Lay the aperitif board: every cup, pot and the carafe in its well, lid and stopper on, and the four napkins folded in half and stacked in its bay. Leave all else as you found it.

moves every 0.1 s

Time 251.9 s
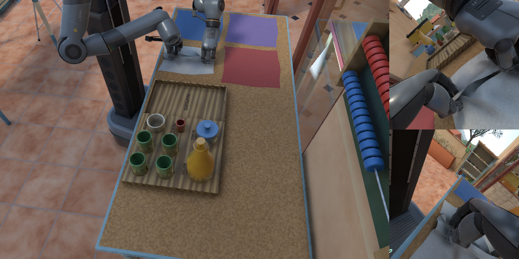C555 R478705501500600501514499599014t521531624i525561625m506561625r487540566e395654446 L516704495501600500514500599014t521468624i525437625m506439624r487459567e530620600

Rt502510499m500493497
Rt502511498i499493498m500494497
Rt502511498i499494498m500495498
Rt501507498i499494498m500495498
hold
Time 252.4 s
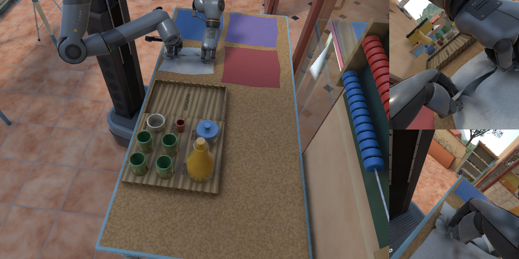C555 R478705500500600501514499599000t522537624i524554623m506551621r487540566e395654446 L516704495501600500514500599014t521468624i525437625m506439624r487459567e530620600

hold
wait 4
Lt501491499i499507498m500506497
hold
Lt501491499i499507498m500506498
Lt501494499i499506498m500505499
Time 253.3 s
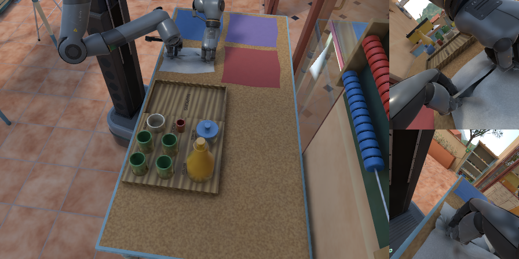C555 R478705500500600501514499599000t522537624i524554623m506550620r487540566e395654446 L516705495501600500514500599001t522461623i524443624m506444622r487459567e530620600

Li499506498m500505499
Li499506498m500505498
Li499506498m500504498
Li499506497
Li499507497
hold
Li500506498
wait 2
R499500500 L500499500
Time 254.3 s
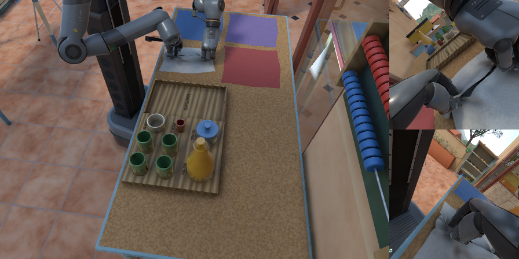C555 R478705500500600501514499599000t522537624i524554623m506550620r487540566e395654446 L516705495501600500514500599000t522462624i524445623m506449620r487459567e530620600

R499498500 L500497500
R500496500 L501496500
R500495500 L500495500
R500493500 L500493500
R500492500 L500492500
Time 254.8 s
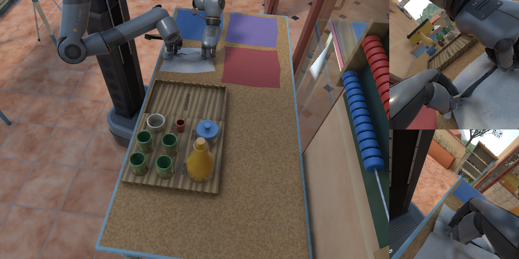C555 R478703501500600501514499599000t522537624i524554623m506550620r487540566e395654446 L516702495501600500514500599000t522462624i524445623m506450620r487459567e531619600

R500492500 L500491500
R500491500 L500491500
R500490500 L501490500
R500490500 L500490500
R500491500 L500490500
